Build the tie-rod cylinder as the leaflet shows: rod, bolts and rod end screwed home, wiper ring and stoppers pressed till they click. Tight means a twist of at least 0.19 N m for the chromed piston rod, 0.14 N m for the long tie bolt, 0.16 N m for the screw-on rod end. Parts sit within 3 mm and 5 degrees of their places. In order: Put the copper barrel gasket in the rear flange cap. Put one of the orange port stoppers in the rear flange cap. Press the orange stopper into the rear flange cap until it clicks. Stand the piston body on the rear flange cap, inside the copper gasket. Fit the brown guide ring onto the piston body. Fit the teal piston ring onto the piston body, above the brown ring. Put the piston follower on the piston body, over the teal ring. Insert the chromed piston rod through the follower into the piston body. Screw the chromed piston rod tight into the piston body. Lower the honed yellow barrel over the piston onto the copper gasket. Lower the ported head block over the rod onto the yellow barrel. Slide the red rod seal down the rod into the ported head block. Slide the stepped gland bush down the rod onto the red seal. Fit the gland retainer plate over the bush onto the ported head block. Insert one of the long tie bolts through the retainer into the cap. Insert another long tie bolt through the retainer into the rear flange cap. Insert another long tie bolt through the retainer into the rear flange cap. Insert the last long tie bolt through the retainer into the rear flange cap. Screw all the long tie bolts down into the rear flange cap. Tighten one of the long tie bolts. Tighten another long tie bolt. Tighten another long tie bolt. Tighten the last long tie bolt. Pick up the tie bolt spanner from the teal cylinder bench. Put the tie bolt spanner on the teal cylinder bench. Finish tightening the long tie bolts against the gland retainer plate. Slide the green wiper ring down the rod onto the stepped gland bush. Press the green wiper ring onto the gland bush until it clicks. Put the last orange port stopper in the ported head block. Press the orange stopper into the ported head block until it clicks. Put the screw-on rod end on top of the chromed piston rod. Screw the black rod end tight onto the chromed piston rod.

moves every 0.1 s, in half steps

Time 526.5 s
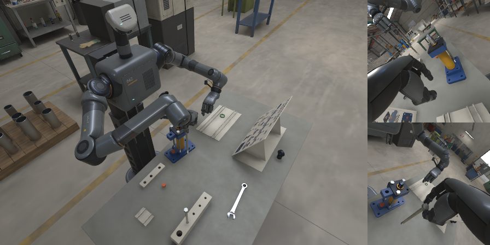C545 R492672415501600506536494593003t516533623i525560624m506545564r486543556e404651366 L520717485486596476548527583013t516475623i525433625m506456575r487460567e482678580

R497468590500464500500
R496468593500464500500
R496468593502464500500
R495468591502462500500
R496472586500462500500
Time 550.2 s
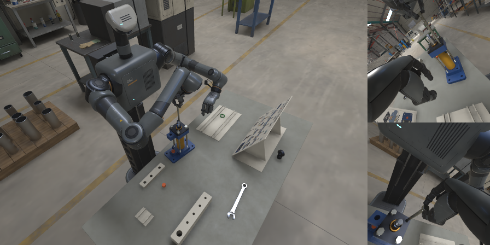C545 R479680464496600503438496578004t516532623i525559624m506545563r486543557e440652384 L520717485486596476548528583013t516475623i525433625m506456575r487460567e482678580

R500556502
R500560502
R500562500e488522500
R498564500e488520500
R498562500e490522502
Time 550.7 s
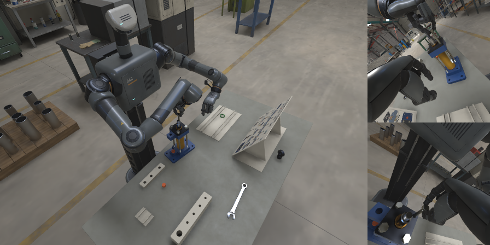C545 R479699464496600502438496578004t516532623i525559624m506545563r486543557e438659385 L520717485486596476548528583013t516475623i525433625m506456575r487460567e482677580

R500552500e493522503
R500540500e494516503
R498526500
R498518500t504512496
hold
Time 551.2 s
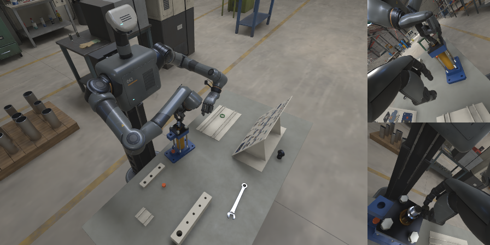C545 R479707464496600502438496579004t516532623i525559624m506545563r486543557e436663385 L520717485486596476548528583013t516475623i525433625m506456575r487460567e482678580

hold
hold
R500502500502500502500
R502504500
hold
